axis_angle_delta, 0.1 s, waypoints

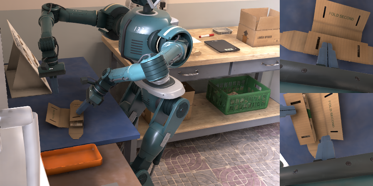R 463 -71 108, -3 25 -97, 86 -48 -15, 0. L 422 58 55, 54 -33 -78, -52 -85 0, 0. Base. Camera 1181 1336 888, -58 -68 -44, -78 63 6

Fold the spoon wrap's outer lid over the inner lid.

right position: 4.1 -2.6 -5.2; rotation: -0.99 -0.08 -0.11 8.1; gripper: 0.0
left position: -0.1 0.1 -0.5; rotation: 0.35 0.90 0.25 0.9; gripper: 0.5
base: 0.1 0.0 0.0
